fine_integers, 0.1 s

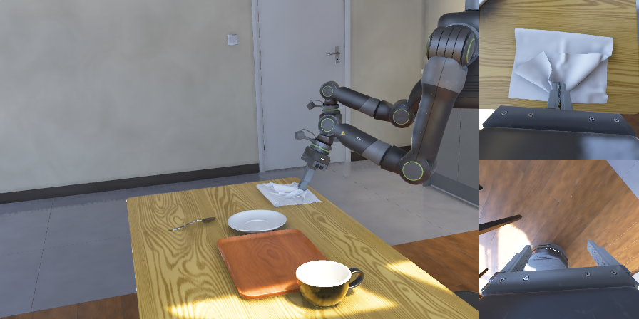R 597 -201 814, 0 0 -100, 0 -100 0, 110. L 511 262 775, 34 32 -88, 68 -73 -1, 2. Camera -158 1711 1271, 51 -82 -24, -86 -52 -6
59659,-20103,81376,31402,-37,-64,11000,51142,26235,77516,-26828,-10565,-6643,170

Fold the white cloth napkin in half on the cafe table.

59621,-20109,81408,31402,-39,-42,11000,51660,26731,78191,-26824,-10570,-6649,204
